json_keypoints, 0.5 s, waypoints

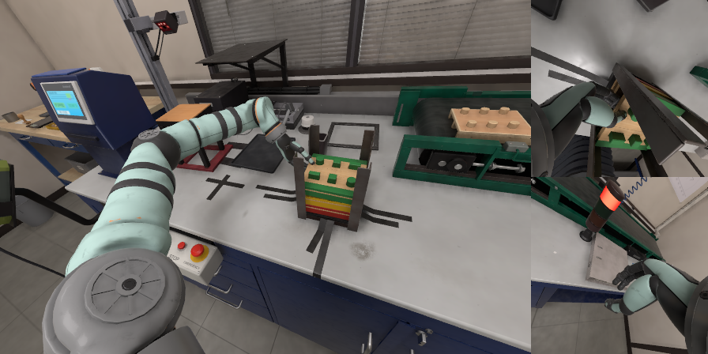R 490 -477 283, 0 0 -100, 97 -26 0, 27, tips 12 20 104, 20 59 106, 6 59 106. L 568 335 136, 12 -97 -20, 3 -20 98, 6, tips 13 -43 101, 19 -61 105, 6 -61 105. Base. Head 44 31. Camera 171 63 500, 48 60 -64, 68 -71 -15
{"right": {"points": [489.6, -477.0, 403.4, 467.6, -471.1, 283.3, 512.6, -483.0, 283.5], "thumb": [12.5, 20.1, 104.3], "index": [20.2, 59.3, 105.5], "middle": [5.7, 59.1, 105.7]}, "left": {"points": [554.2, 451.3, 160.6, 568.6, 332.0, 149.0, 567.9, 337.2, 123.9], "thumb": [12.7, -43.0, 101.0], "index": [18.7, -61.3, 104.8], "middle": [6.0, -61.1, 105.4]}, "base": [0.0, 0.0, 0.000], "head": [0.774, 0.548]}

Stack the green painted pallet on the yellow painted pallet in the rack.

{"right": {"points": [489.6, -476.8, 403.6, 467.6, -470.8, 283.5, 512.5, -482.7, 283.7], "thumb": [12.6, 19.8, 104.3], "index": [20.2, 58.8, 105.5], "middle": [5.7, 58.6, 105.7]}, "left": {"points": [552.6, 454.8, 154.8, 570.4, 335.8, 150.0, 569.9, 338.2, 130.1], "thumb": [14.9, -63.7, 88.0], "index": [17.7, -48.1, 101.0], "middle": [5.8, -47.6, 101.2]}, "base": [0.1, 0.1, -0.001], "head": [0.773, 0.548]}
